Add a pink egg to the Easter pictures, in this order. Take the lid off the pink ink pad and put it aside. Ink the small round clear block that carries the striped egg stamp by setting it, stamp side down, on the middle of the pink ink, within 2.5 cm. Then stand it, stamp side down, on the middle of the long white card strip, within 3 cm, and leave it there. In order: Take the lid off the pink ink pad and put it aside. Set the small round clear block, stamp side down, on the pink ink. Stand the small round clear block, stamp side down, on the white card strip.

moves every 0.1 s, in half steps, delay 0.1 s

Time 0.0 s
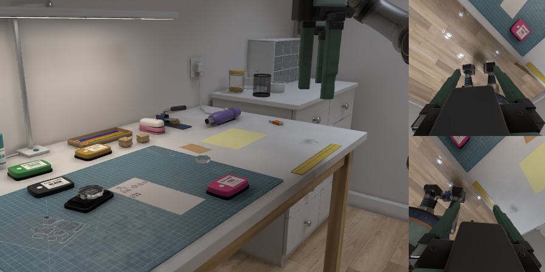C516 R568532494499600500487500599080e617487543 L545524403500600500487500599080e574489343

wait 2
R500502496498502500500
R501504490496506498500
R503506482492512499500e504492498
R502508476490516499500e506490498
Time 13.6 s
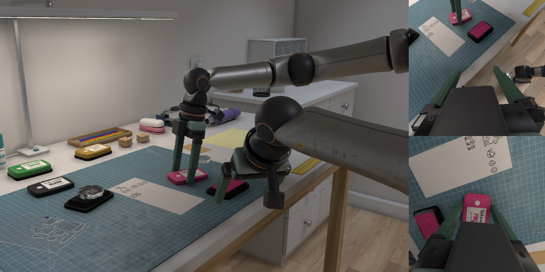C516 R489592478486599491448500586070e564528507 L519575416486577562598500521079e579533329

hold
hold
hold
R500480500
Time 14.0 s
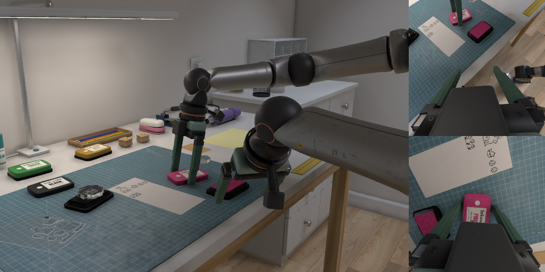C516 R489592478485598491448500586078e564528508 L519575416486577562598500521079e579533329

R502458502500502500500
R508446519498512506500
R517450539495522510497e533476562
R524468552495528512507e548484570
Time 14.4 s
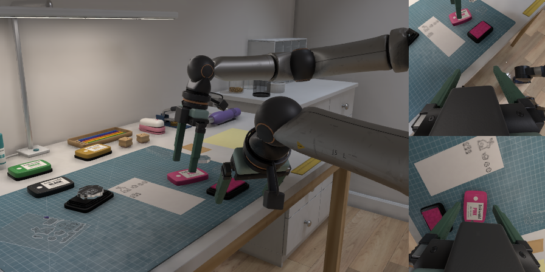C516 R490583481481598492454499589078e566525511 L519575416486577562598500521079e579533329

R527488558495530512490
R527498562495532514494
R527500562493532515492
R529500564493530515500
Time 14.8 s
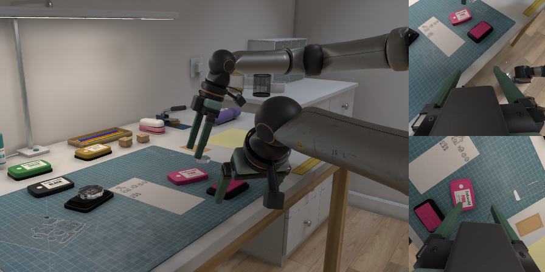C516 R496580493469595494475498597069e577523526 L519575416486577562598500521079e579533329

R529500566495530514492
R527498560497524510500
R522500548496516506500
R512500529
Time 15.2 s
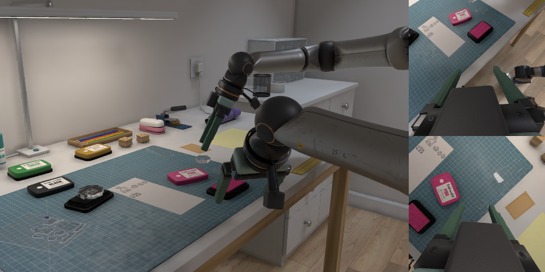C516 R502580507459591498495500600058e590521536 L519575416486577562598500521079e579534329

R505500508500502500500
R500500500
hold
R500504500
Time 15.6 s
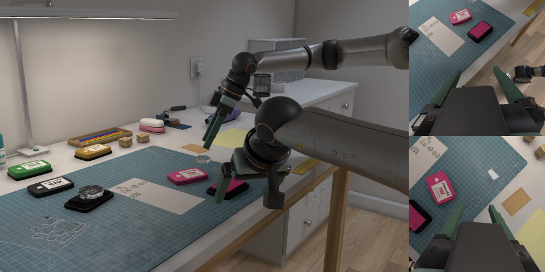C516 R503580509458591499497500600058e593520538 L519575416486577562598500521079e579534329

R494518502500502500500
R488534503500504502500
R488542503500504502500
R492544503
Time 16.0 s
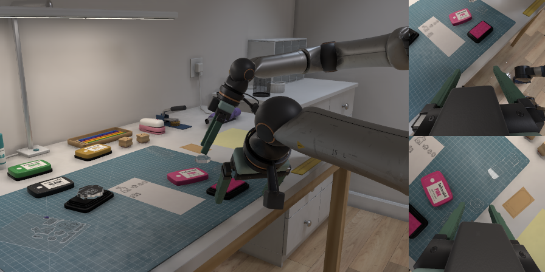C516 R501585509458591499499500600058e592522537 L519575416486577562598500521079e579533329

R496536500500502500500
R500526500
R500512500
hold
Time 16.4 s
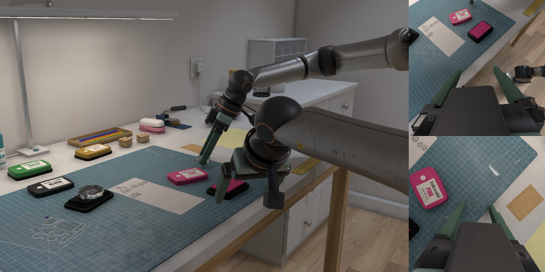C516 R501592510458591500500500600058e591525536 L519575416486577562598500521079e579533329

hold
R500500500500500500476
hold
hold
hold
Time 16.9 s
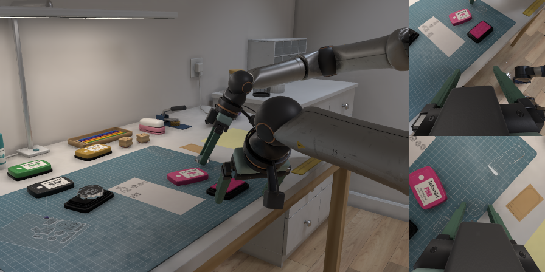C516 R501592510458591500500500600047e591525536 L519575416486577562598500521079e579533329

hold
R500500498500500500491
hold
hold
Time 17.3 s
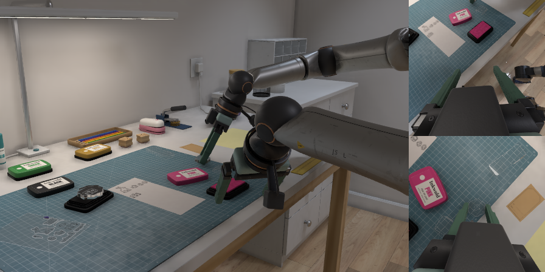C516 R500592510458591500500500600039e591525536 L519575416486577562598500521079e579533329

hold
R500480502
R502460498
R508448477
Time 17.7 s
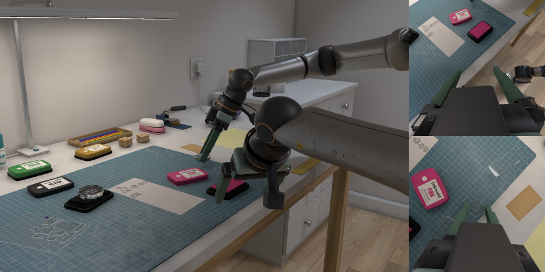C516 R501589510458591500500500600039e591524536 L519575416486577562598500521079e579534329

R516448451500498500500
R524466428e488490495
R527488412
R529500405500498498500
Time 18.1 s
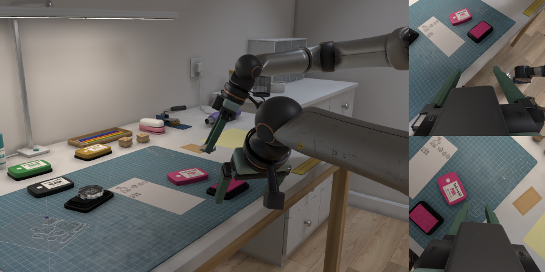C516 R504580497457590500499500600039e590522536 L519575416486577562598500521079e579534329

R530502403
R531500405
R531500405500498500500
R529506409
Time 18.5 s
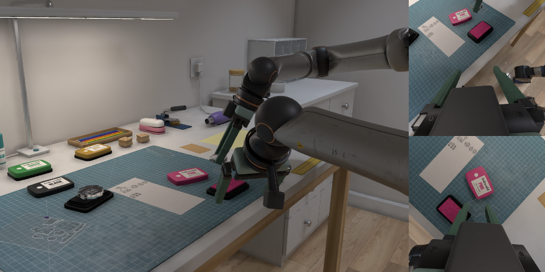C516 R511580476458591499499500600039e584525531 L519575416486577562598500521079e579534329

R526516418
R516528449e478514474
R508534477
R502522494
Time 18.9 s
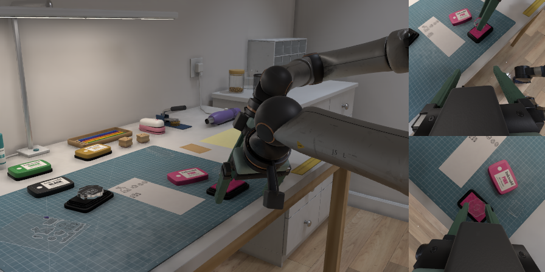C516 R515584462458591500498499600039e577529524 L519575416486577562598500521079e579533329

hold
R500500500
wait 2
R500504500
R500508500
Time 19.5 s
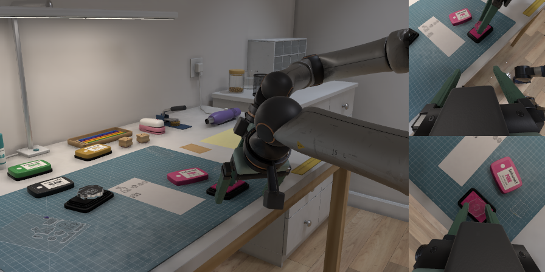C516 R515587462458591499498500600039e577530523 L519575416486577562598500521079e579533329

R500510500
R500510500
R500510500
R500500500
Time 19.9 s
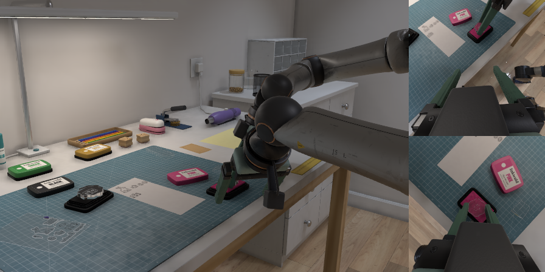C516 R515588462457590499498500600039e577530523 L519575416486577562598500521079e579533329

hold
hold
hold
hold
hold
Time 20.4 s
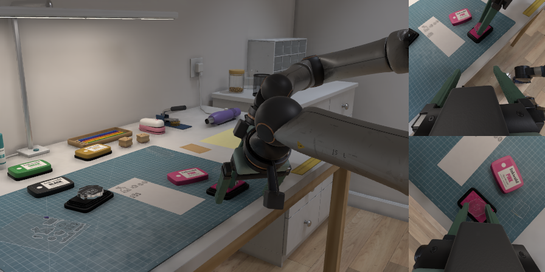C516 R515588462458591499498500600039e577530523 L519575416486577562598500521079e579534329

R500498500
R500498500500500500514
R500498500500500500510
hold
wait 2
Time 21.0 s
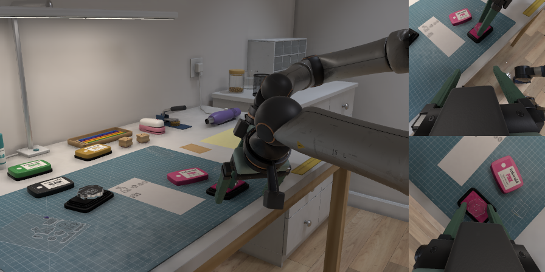C516 R515587461458591499498500600049e577530523 L519575416486577562598500521079e579533329

hold
R500500500500500500485
hold
hold
hold
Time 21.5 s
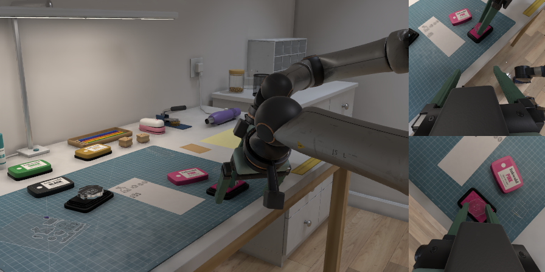C516 R515587462458591499498500600039e577530523 L519575416486577562598500521079e579533329

R498488500500500500492
R494470500
R472462496
R439470491
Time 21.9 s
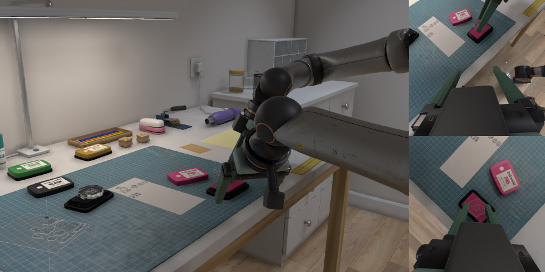C516 R514583461458591499498500600039e576529523 L519575416486577562598500521079e579533329

R413484487500498500500
R401492486
R396496484500498502500
R398498484500498502500e457488433
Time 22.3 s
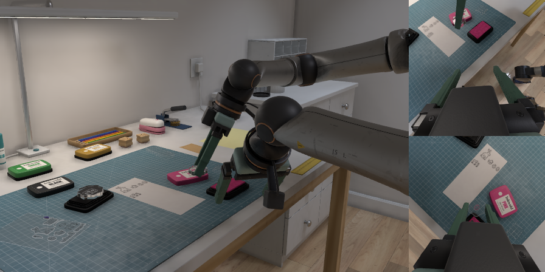C516 R495580459459591499497500600039e569529514 L519575416486577562598500521079e579533329

R403510486500498502500
R417530489500498502500
R441544491
R472546496
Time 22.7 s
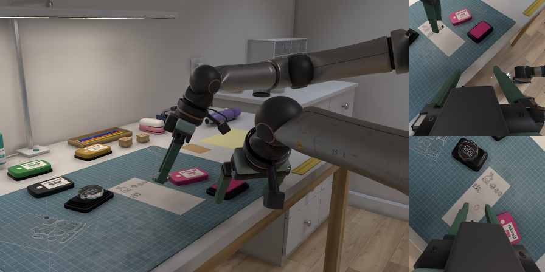C516 R476585456459591498495500600039e560528498 L519575416486577562598500521079e579533329

R492536501
R500518502
hold
hold
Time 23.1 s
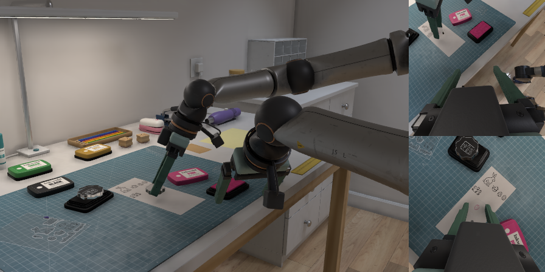C516 R474590456458591498495500600039e560531494 L519575416486577562598500521079e579533329

hold
R500502500
R500506500
R500508500
R500510500
R500510500
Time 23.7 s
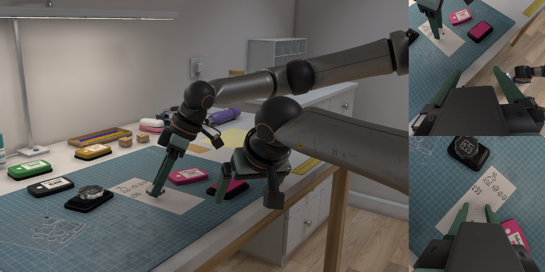C516 R474591456458591498495500600039e560531494 L519575416486577562598500521079e579533329

R500510500
R500500500
hold
hold
